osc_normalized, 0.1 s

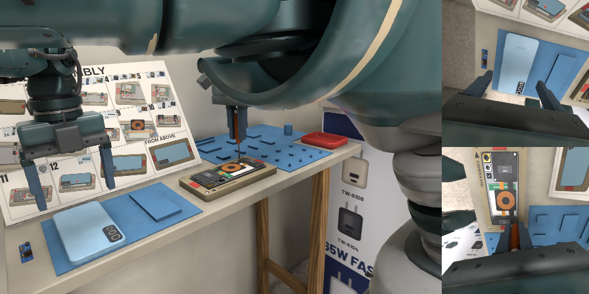R 388 -21 85, 0 0 -100, 97 23 0, 15. L 362 341 74, 0 0 -100, 1 -100 0, 92. Base. Camera -116 395 271, 77 -56 -31, -60 -80 -6

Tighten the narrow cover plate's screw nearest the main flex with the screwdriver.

[0.001, 0.000, 0.006, 0.000, 0.000, 0.000, 1.00, 0.000, 0.000, 0.000, 0.000, 0.000, 0.000, -0.66, 0.000, 0.000, 0.000]
